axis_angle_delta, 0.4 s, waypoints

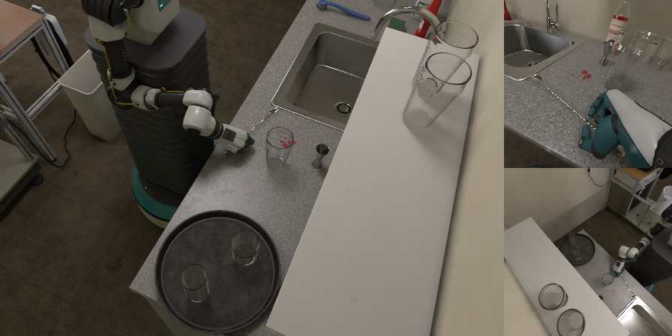R 392 -147 2, -2 43 -90, 100 5 0, 9, tips 17 29 107, 18 64 107, 6 43 74, -10 40 66, -21 39 59. Camera 706 -867 1079, -18 50 -85, 91 41 5

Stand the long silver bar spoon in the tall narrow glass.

position: 0.0 0.1 -1.1; gripper: 1.0; index: 0.0 0.0 0.0; middle: 0.0 0.0 -0.1; ring: 0.0 0.0 0.0; little: 0.0 0.0 0.0
